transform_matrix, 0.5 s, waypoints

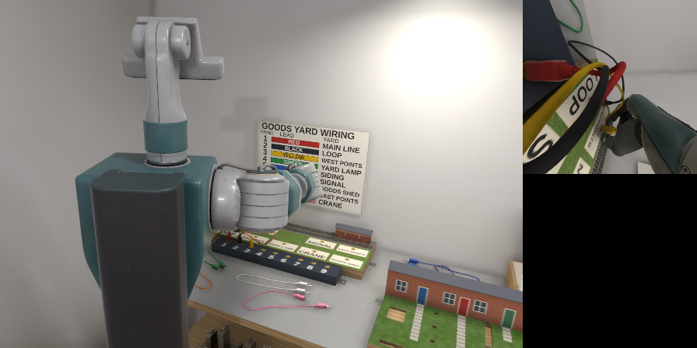R 789 -54 49, 67 -24 -70, 39 92 5, 7, tips 14 31 124, 16 63 125, 6 43 71, -10 41 63, -21 40 56. Camera -616 -199 675, 95 4 -30, 5 -100 2
matrix: -0.638 0.385 0.666 0.789 0.302 0.922 -0.244 -0.054 -0.708 0.045 -0.705 0.049; gripper: 0.007; thumb: 0.014 0.031 0.124; index: 0.016 0.063 0.125; middle: 0.006 0.043 0.071; ring: -0.010 0.041 0.063; little: -0.021 0.040 0.056

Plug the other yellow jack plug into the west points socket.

matrix: -0.667 0.330 0.668 0.793 0.232 0.944 -0.235 -0.056 -0.708 -0.002 -0.706 0.058; gripper: 0.013; thumb: 0.015 0.027 0.124; index: 0.015 0.067 0.125; middle: 0.007 0.043 0.074; ring: -0.010 0.041 0.066; little: -0.021 0.040 0.058
